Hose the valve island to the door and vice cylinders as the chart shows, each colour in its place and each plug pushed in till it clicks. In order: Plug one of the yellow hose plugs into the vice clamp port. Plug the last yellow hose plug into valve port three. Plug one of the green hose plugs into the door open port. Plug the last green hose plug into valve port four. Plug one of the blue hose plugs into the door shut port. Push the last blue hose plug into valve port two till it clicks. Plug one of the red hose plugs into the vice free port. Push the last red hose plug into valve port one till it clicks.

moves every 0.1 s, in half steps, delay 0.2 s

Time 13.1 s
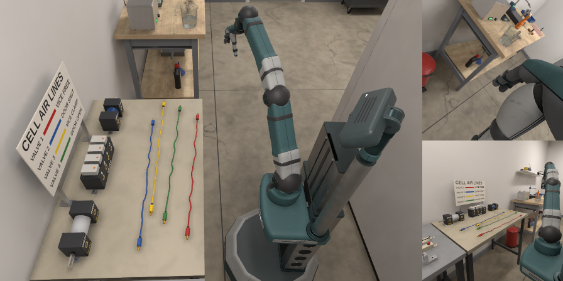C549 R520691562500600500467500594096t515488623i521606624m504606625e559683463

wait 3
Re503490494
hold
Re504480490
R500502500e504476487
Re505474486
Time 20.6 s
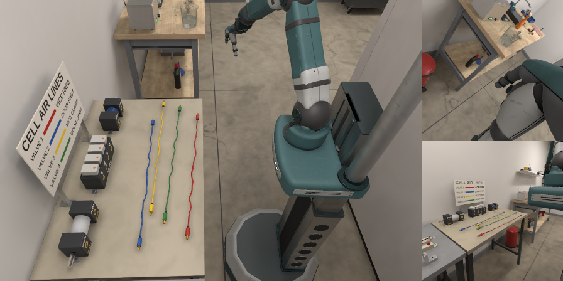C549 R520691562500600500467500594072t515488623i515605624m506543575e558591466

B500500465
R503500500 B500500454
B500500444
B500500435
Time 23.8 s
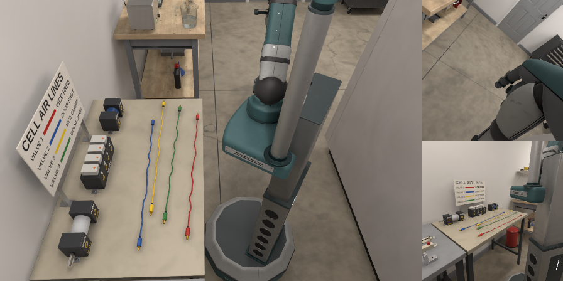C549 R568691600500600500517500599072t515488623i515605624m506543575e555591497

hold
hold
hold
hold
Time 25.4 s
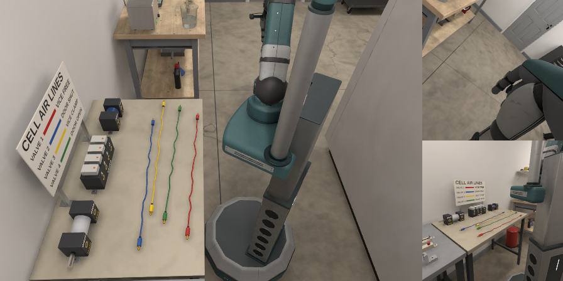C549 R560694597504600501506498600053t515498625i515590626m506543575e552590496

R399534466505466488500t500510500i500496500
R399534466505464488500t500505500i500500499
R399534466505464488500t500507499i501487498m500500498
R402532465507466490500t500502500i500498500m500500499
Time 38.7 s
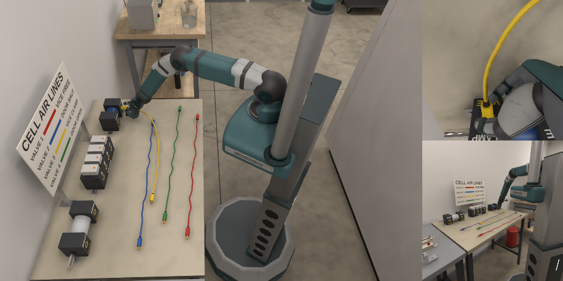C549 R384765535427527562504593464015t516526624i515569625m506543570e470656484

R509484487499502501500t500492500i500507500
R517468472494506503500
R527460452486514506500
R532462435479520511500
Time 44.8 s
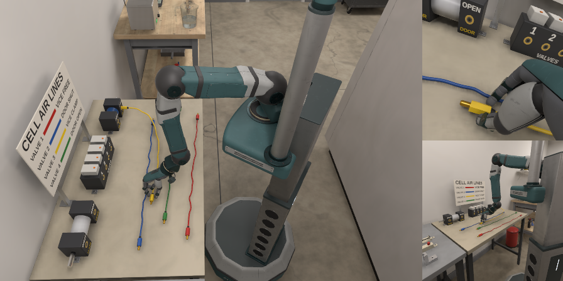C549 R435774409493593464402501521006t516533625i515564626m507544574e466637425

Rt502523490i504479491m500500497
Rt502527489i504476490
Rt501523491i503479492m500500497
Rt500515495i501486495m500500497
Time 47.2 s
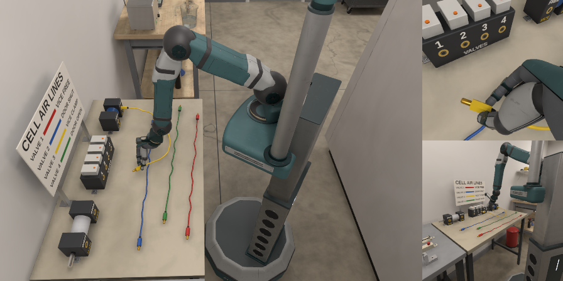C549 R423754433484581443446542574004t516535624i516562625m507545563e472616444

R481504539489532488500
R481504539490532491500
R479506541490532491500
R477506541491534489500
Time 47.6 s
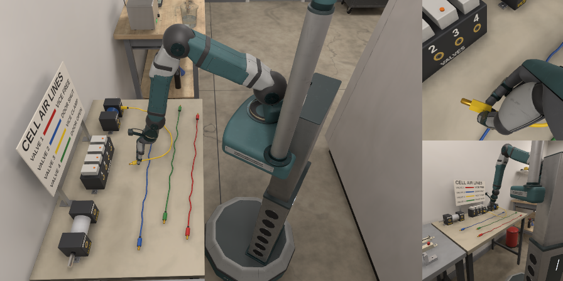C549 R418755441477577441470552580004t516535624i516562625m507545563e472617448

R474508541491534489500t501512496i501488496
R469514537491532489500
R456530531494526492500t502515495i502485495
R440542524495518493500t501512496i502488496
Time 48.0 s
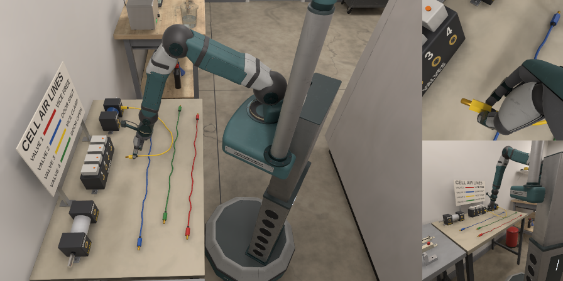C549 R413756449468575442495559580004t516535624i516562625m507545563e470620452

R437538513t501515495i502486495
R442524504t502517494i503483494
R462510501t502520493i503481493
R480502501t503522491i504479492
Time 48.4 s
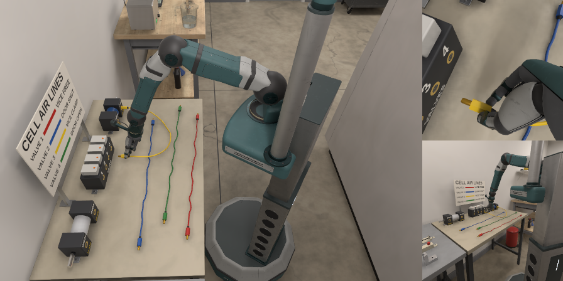C549 R401764454465575444509562578003t516535624i515562625m507545562e466631454

R492500500t502520492i503480493
R494498500t501512496i502488496
R496498499t500510497i501489497
R497500500t501510497
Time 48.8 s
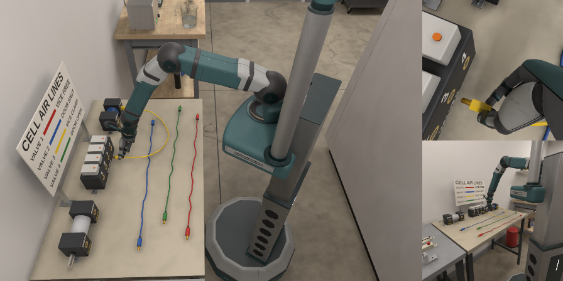C549 R395765454464575444509562578003t516536624i516562625m507545562e464636454

hold
hold
hold
R490496499
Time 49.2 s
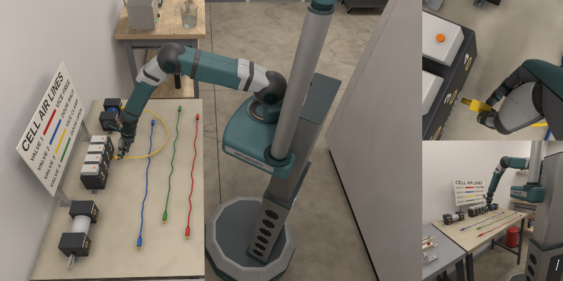C549 R394765454464575444509562578003t516535624i515562625m507545562e464636454

R482494500500500497500
R484496499
R490500499
R494500500
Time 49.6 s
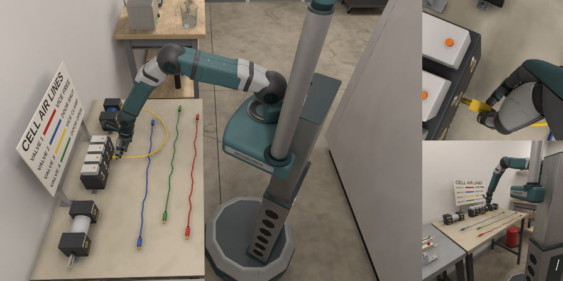C549 R392764453465575444509562578004t516535624i515562625m507545562e464637454

R494500500
hold
hold
hold
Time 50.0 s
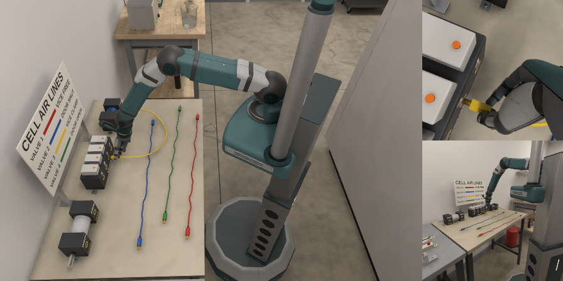C549 R391764453465575444509562578004t516535624i515562625m507545562e464638454

R496498499t501516494i503483494m500500501
R490498499500498503500t502520492i504480492
R489498498t502522491i504477491
R486498498t503526489i505473488
R481496497t504529486i506469485
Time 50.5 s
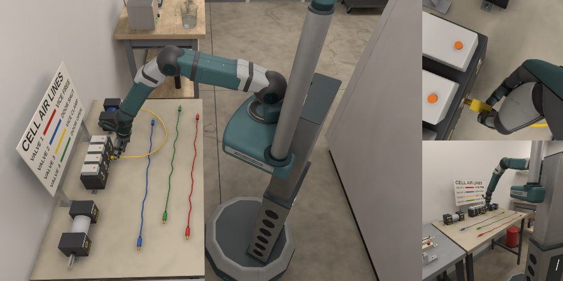C549 R390764453465575444509562578003t516536624i516562625m507545563e464639454

R480496495t505533483i507465482
R478494494t506537480i508462478m500500499
R474494496t507539477i509458475
R471494496i509458474
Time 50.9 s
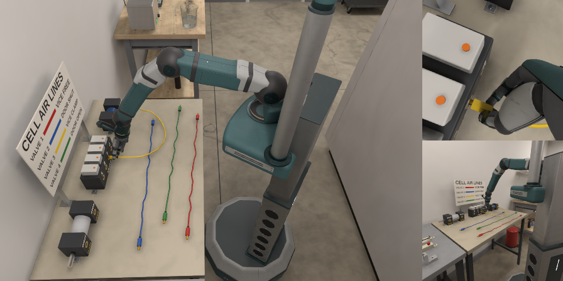C549 R388764453465575444509562578001t515537623i515562625m507545563e463640453

R471494493500498503500t509539476i509459475
R471492493
R480494495
R497498500500500503500
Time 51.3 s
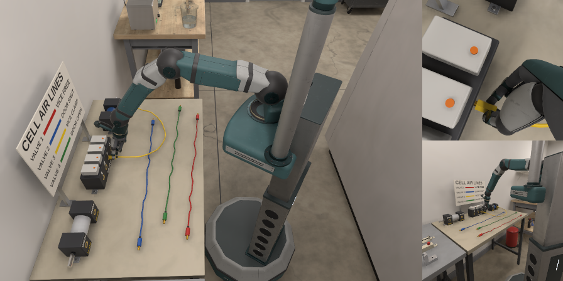C549 R386764453466575444509562578000t510541622i515565625m507545562e463641453

R509502505
R512504505500500503500
R513502504t509535480i508459478
R511502502t509536479i508459477
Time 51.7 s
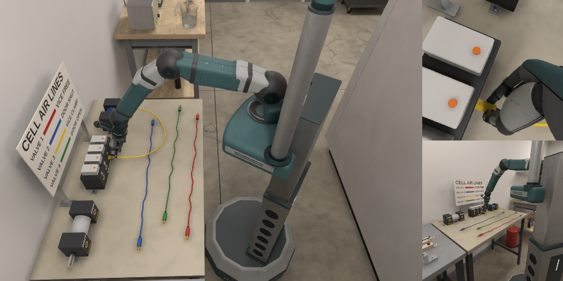C549 R386764453465575444509562578000t511541622i515565625m507545562e463641453

R510502504t508537477i508457475
hold
Ri508458476
Rt506530484i505466484
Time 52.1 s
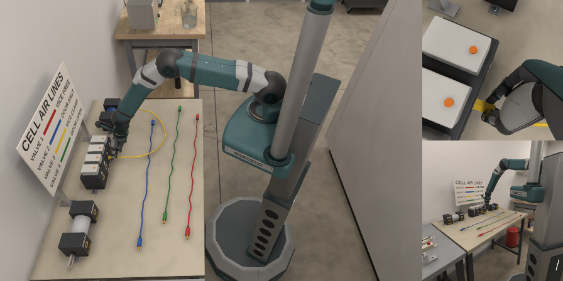C549 R386764453464575444508562578000t512540622i516564625m507545562e463640453

R504498501t502511496i501488496
R499496499500500500500t500499500i500501500
R497496497t500497500i500503500
Rt500495500i500504500
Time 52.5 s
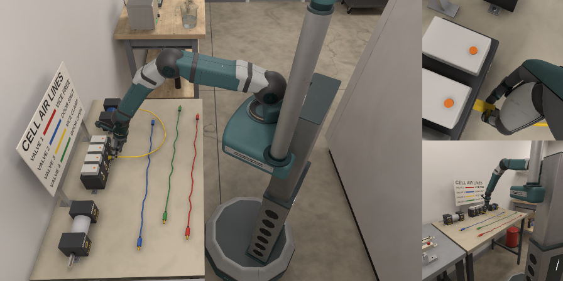C549 R386764453464575444508562578001t512539623i516565625m507545562e463640453

Rt503488501i500504500m500499505
Ri499504500m500498507
Ri499501500m499499508
Rt501497501i499497500m499500506
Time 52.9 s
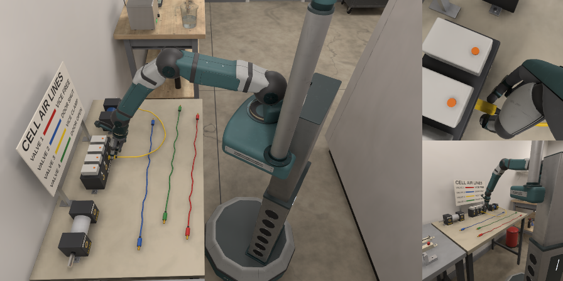C549 R386764453464575444508562578011t513532623i516570626m507544565e463640453

Rt501499501i500496500m500500505
Rm500500502
R503496500t501493501i500505500m500500502
R511480502500498500500t501492500i500507499
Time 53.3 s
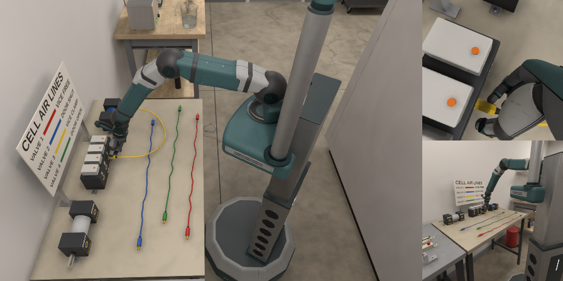C549 R386764453464575444508562578015t514526624i515569626m506543573e463640453

R523462502501496501500t500493500
R542446489503486506500i500503500m500500501
R558442471508476510500i500500501
R562452459509470511500
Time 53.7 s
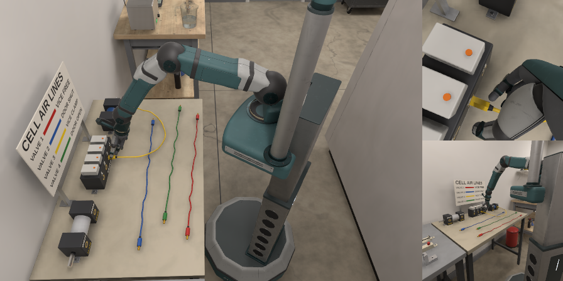C549 R390758453465575444505562579025t515519625i515575625m506543574e465635453

R560468452509466511500i500499500
R554480449509466511500
R550486448509466511500
R550488445510466509500
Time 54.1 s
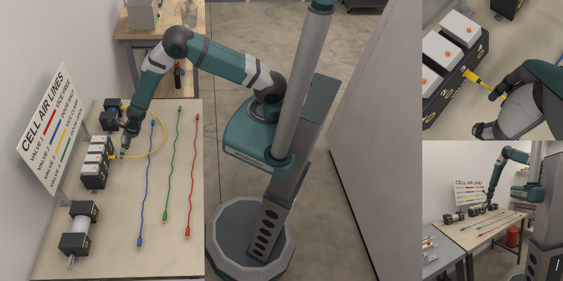C549 R401749445471575441484557581026t515519624i515575626m506543574e471619450

R547492445510466509500
R545494444509466511500
R544496445509466511500
R544498445509466511500
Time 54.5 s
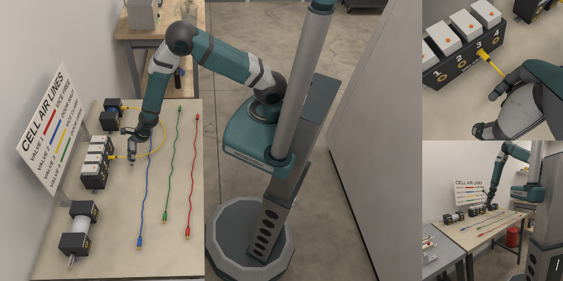C549 R414747433481578441456547577026t515519624i515575626m506543574e474613445

R542498444509466511500
R542500444511466512500
R543502447511468512500
R543504447511468512500
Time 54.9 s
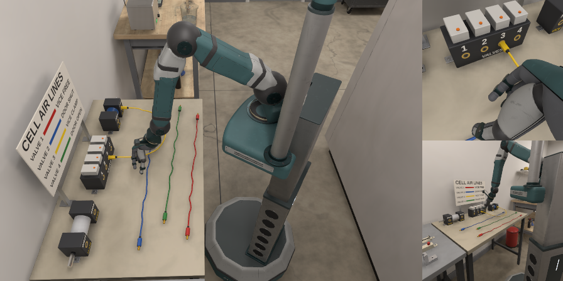C549 R424746422489582443434537566026t515519624i515575626m506543574e476610438

R541504445511468512500
R541506445511468512500
R543510447511468512500
R543514447509468514500
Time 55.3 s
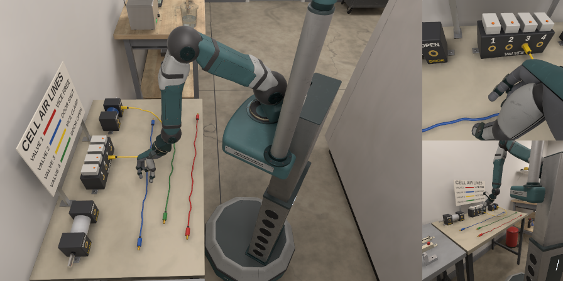C549 R433747412494585448417525550026t515519624i515575626m506543574e477610432

R541516448509468514500
R541520448509466514500
R543530447509466514500
R541546448509468514500
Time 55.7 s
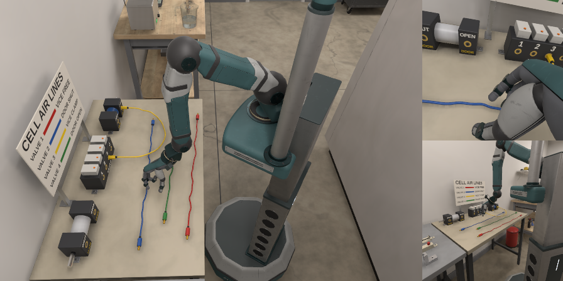C549 R442750401498588453405513529026t515519624i515575626m506543574e478613424

R536560454508472512500
R524558470503482508500
R512544487502492504500
R505524494
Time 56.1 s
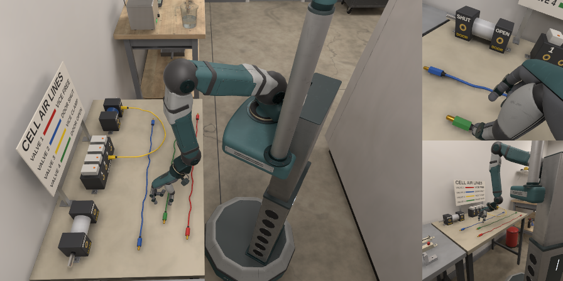C549 R449760393499591459400503509026t515519624i515575626m506543574e475624414

hold
hold
hold
R498512493500498500500t500505500i500495500
R499524486
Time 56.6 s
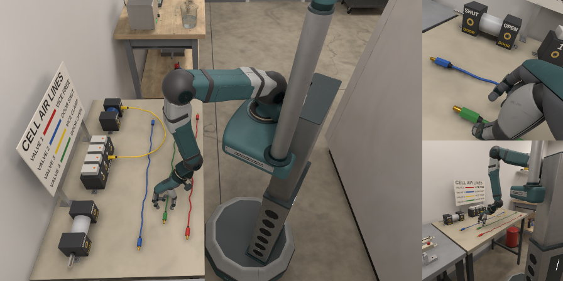C549 R451766391499591459400501505026t515519624i515575626m506543574e474631411

R499528486500498500500t500505500i500495500
R501528490500498500500t500505500i500495500
R500524494t500504500i500495500
R500516497t500505500i500495500
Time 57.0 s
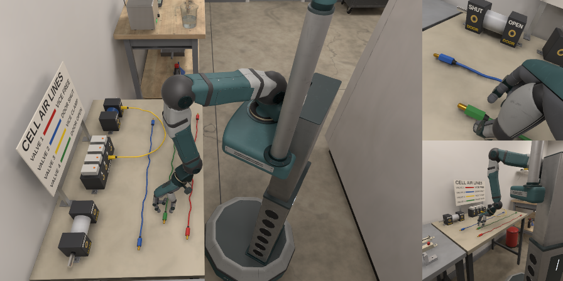C549 R451770389500591459400501504019t515523625i516570626m506543574e473635409

R500508500t500505500i500494500
Rt500505500i500494500
Rt500505500i500494500
Rt500505500i500494500
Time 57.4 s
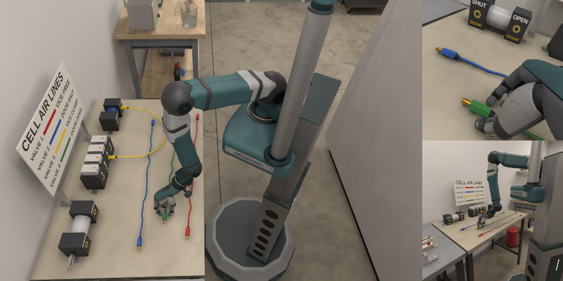C549 R451774388500591459400501503011t515528625i516565626m506543574e472639408

Rt499505500
Rt500509497i501490496m500500499
Rt502518493i504481492m500500497
Rt503526489i505474488
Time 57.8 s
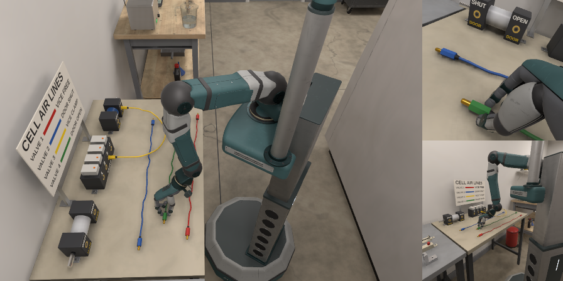C549 R450773388500591459400501503005t515532625i515560626m506543574e472639408

Rt502519493i503482493m500500497
Rt501511497i500489496m500500497
R500498500m500500497
R499480501m500500497
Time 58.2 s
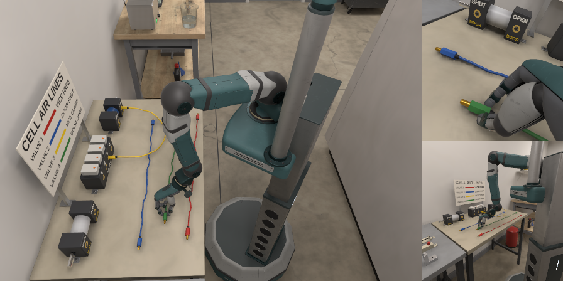C549 R451774388500591459400501503003t515533624i517559625m506543571e472639408

R496456502497504497500m500500497
R489440501492514490500
R480434501488522486500m500500497
R475446501486526485500t502513496i502488496m500500497
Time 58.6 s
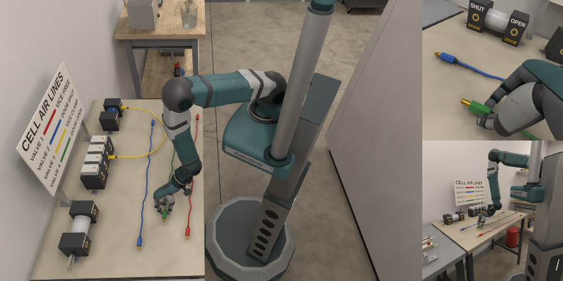C549 R450769388500591458400502505004t515532624i516559625m506544568e473634409

R473464503486528482500t502512496i502489496
R472476501486528482500m500501498
R472482501486528482500m500501498
R473488503486528482500
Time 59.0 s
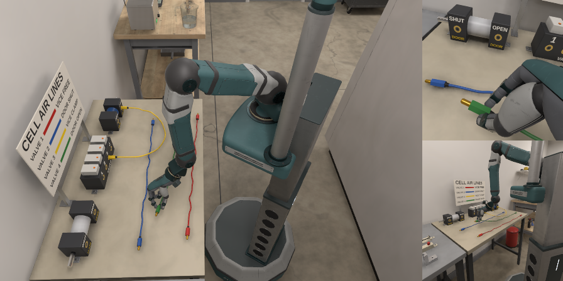C549 R445758388502586450404515522004t515532624i516559625m507544565e477622413

R475490504486530485500
R473494503486530485500
R473496503488530484500
R473498503488530484500
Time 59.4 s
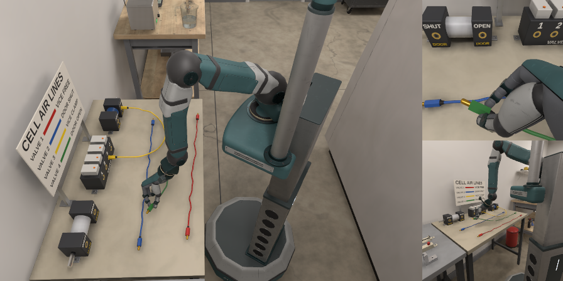C549 R440754388500580441413530540005t515532624i516559625m507545563e478618415

R473500503489530485500
R475502504489530485500
R473502503489530485500
R473502503489530485500
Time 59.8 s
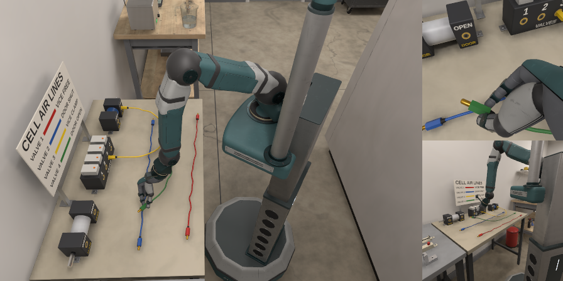C549 R434754387495575434429544555005t515532624i516559625m507545563e478618416

R473502503489530485500
R473502503491532486500
R472504501491532486500
R472504501491532486500
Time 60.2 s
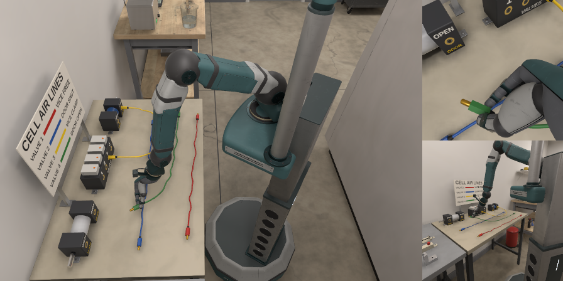C549 R428754387488570430448556565005t515532624i516559625m507545563e477619417

R472506501491532486500
R470506500492532488500
R467506500494532486500
R465510500494532486500
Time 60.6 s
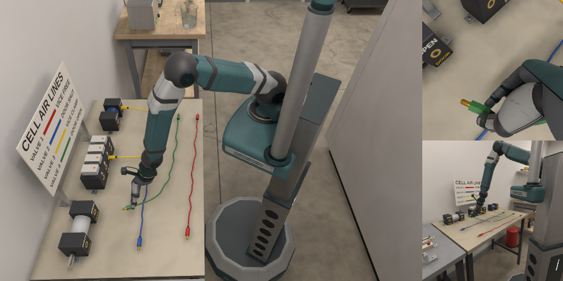C549 R421755387478567429471565570005t515532624i516559625m507545563e475621417

R462516501495532488500
R449528500495528490500t502514495i502487495
R439540499497522494500t502513496i502488496
R436536499498514496500t502515495i502485495
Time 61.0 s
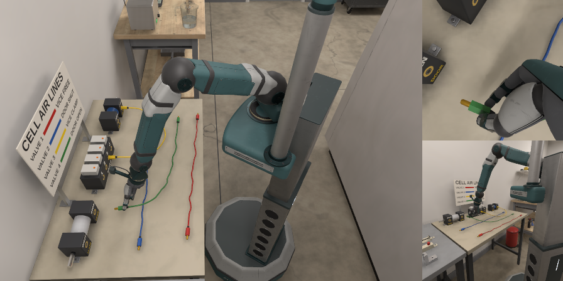C549 R413758387468566432495570571005t515532624i516559625m507545563e473626417

R443522500t503517494i503483493
R460510502500502500500t503520493i503480492
R479502503t503518494i503482493
R489498501t502511497i502489496
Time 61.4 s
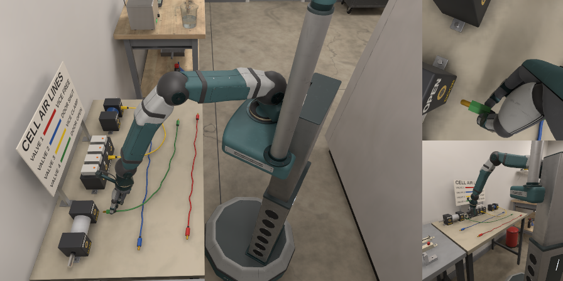C549 R400765386463567435506571570004t515533624i516559625m507545563e469638417

R494500500499502501500
R496500502
hold
hold
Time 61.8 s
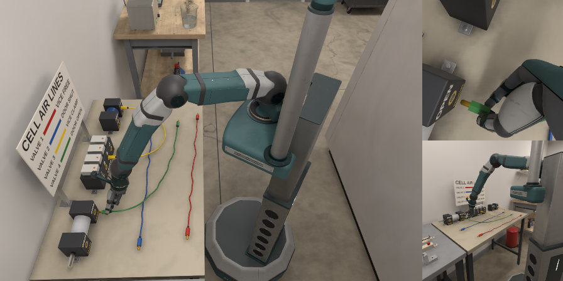C549 R397765386462566435506571570005t515532624i516559625m507545563e468640417

R500500500
hold
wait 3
R494500500499502504500
R487500499497504506500
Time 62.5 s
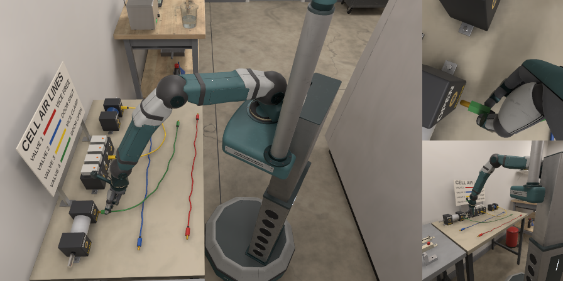C549 R396765386462566435506572570005t515532624i516559625m507545563e468640417

R487500499
R489498501
R492498500499500501500
R494498500
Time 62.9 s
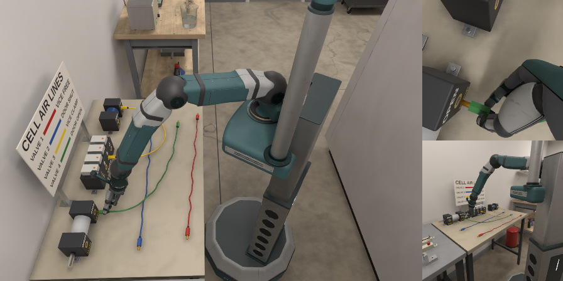C549 R394765386459564435506573569005t515532624i516559625m507545563e468641417

hold
R499500501500500500500
hold
hold
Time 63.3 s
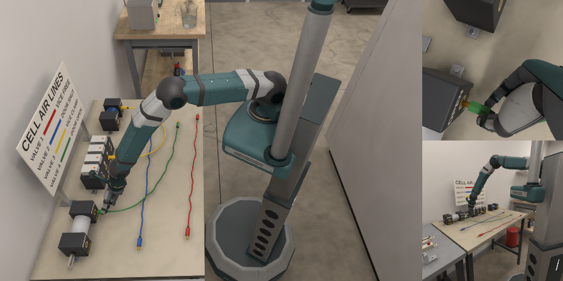C549 R393765386459564435505573568005t515532624i516559625m507545563e468642418

R496498499500502500500t503514496i501487496
R491498498t504520493i503481493
R489498498t505523491i504478491
R487496496t505527489i505473487
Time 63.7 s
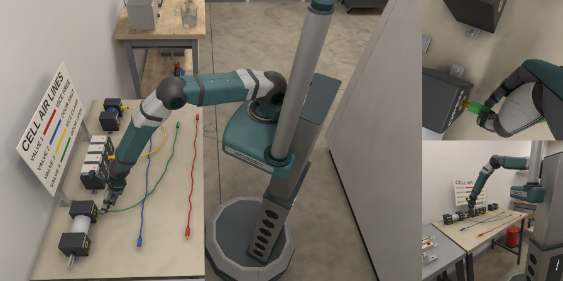C549 R393765386459564435506573568005t515532624i516559625m507545563e467642418

R483496495t506530486i506469484
R480496495t507534483i508465480
R477494496t507537480i508462477
R474492496t508540477i510458473
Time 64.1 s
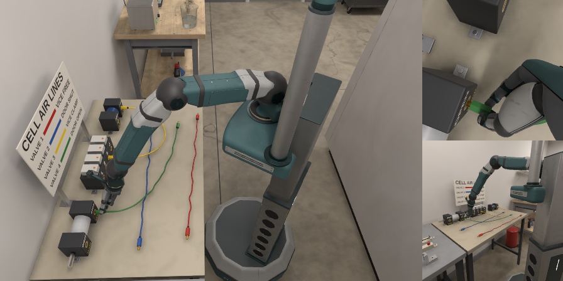C549 R391765386459564435506573568003t515534624i516559625m507545563e467643418

R471492493
R468492490t508539477
R473492492t509538478
R481492494
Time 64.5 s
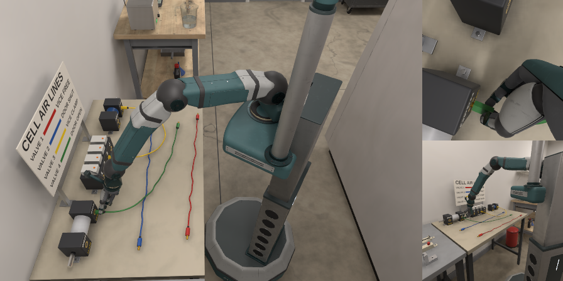C549 R389764386459565436507572569001t512537622i515561626m507545563e467645418

R493500499
R507506504499500504500
R512506505
R512506505
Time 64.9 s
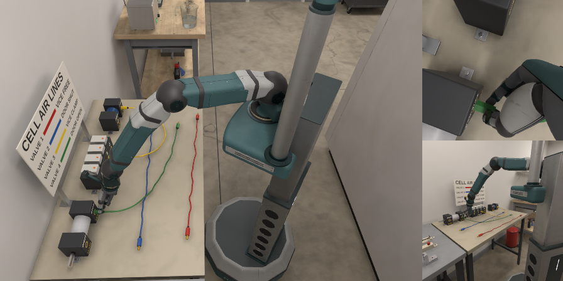C549 R388764385459565436507573569000t511539622i515563626m507545563e467645418

hold
hold
R503500500t505529486i506465482
R499498499500500500500t502511496i502487496
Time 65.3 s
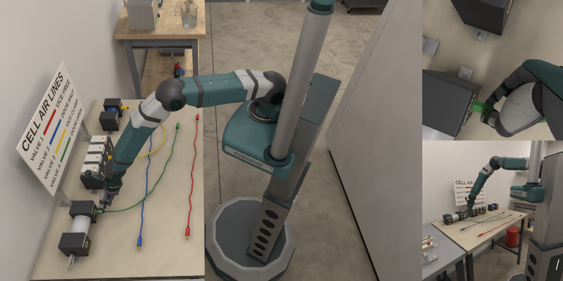C549 R389765386458563435505573568000t513538622i516562626m507545563e467644418

R499496499t500499500i499501500
Rt500497500i499503500
Rt501495500i500504500
Rt502490501i500505499m500499505
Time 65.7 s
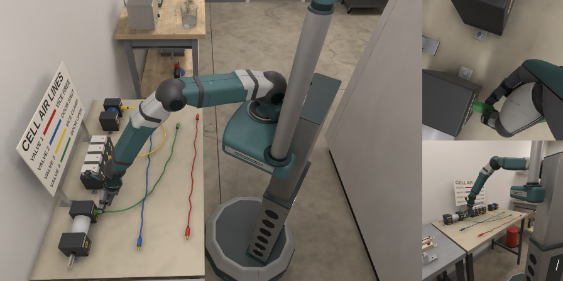C549 R389764386458563435505573568002t512537622i516563626m507545563e467644418

Rt503491502m500499504
Ri499501499m500500506
Rm500500506
Ri500498500m500500503
